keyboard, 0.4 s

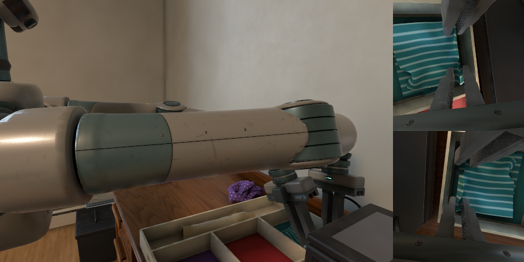R 372 379 552, -5 98 -20, -46 16 87, 12. L 294 381 514, 33 90 -29, 43 -42 -80, 18. Base. Camera 423, 0 18 98, 100 -2 0

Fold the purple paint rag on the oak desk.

R> d1 r4 s1 z5 L> d1 r4 s1 x1
